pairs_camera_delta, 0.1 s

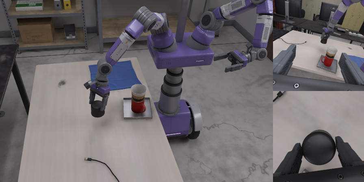R -210 74 1316, -23 87 43, -80 -42 43, 72. L 444 -142 1283, -94 26 -21, -33 -64 70, 94. Camera 1084, 5 -75 -66

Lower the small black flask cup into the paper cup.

R: position x=+2 y=-5 z=-3 rotation rx=+0.1 ry=+0.0 rz=+0.0 grip=-7 | L: position x=+0 y=+0 z=+0
